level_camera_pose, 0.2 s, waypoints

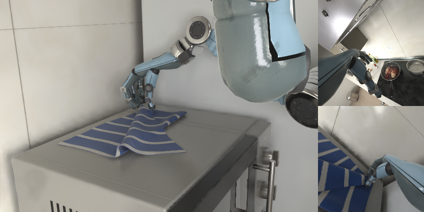R -46 224 830, 1 100 0, -90 0 43, 30, tips 16 66 127, 25 113 127, 7 114 127, -11 114 123, -28 117 106. L -43 4 56, 0 100 0, 97 0 22, 108, tips 16 -23 126, 25 -155 127, 7 -155 127, -11 -156 122, -28 -156 103. Camera 1523, -1 27 96, 100 2 0
R488556457501600500410500543030t500500500i500500500m500500500r500500500l500500500 L489501264500600500597500522108t500500500i500500500m500500500r500500500l500500500

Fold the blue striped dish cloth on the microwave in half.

R489557457500600501410500543031t500499501i500501501
